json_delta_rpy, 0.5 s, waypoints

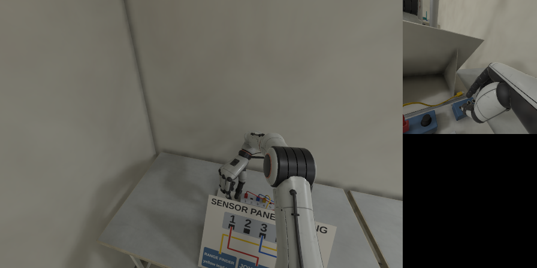R 523 143 113, -38 -9 -92, -66 72 21, 6, tips 21 46 176, 22 86 178, 9 62 106, -14 57 94, -30 55 85. Base. Camera 28 178 815, 79 19 -58, 24 -97 0

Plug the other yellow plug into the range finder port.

{"arm": {"position": {"x": -6.1, "y": -15.7, "z": -10.1}, "rotation": {"roll": 10.3, "pitch": -14.9, "yaw": 25.1}, "thumb": {"thumb_x": -0.1, "thumb_y": -0.2, "thumb_z": 0.0}, "index": {"index_x": -0.1, "index_y": 0.7, "index_z": 0.2}, "middle": {"middle_x": 0.0, "middle_y": -0.1, "middle_z": -0.1}, "ring": {"ring_x": 0.0, "ring_y": 0.0, "ring_z": 0.2}, "little": {"little_x": 0.3, "little_y": 0.0, "little_z": -0.5}}, "base": {"forward": 0.2, "left": 0.0, "turn_left": 0.0}}
